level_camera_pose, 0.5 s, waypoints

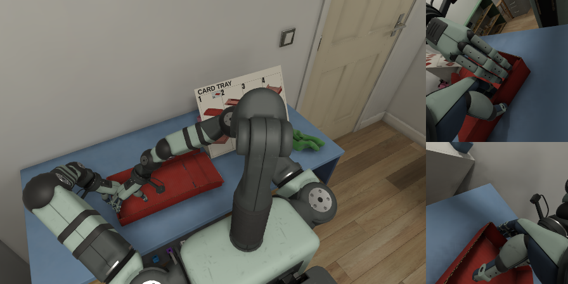R -280 845 536, -3 100 -1, -90 -3 -43, 81, tips 12 -11 103, 18 89 104, 3 90 105, -10 90 102. L -355 880 568, -10 99 -3, -95 -10 -29, 6, tips 13 -32 103, 19 -51 105, 4 -50 103, -11 -47 102. Base. Camera 911, 0 71 71, 100 0 0
R430711384497600499410497457081t500500500i500500500m500500500r500500500 L411720392490599497405490471006t500500500i500500500m500500500r500500500 B500500500

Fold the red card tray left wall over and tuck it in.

R431714384499600499410498457081m501498500r499501500 L411720392490599497405490471003t499499500i500502499m500502500r500501500
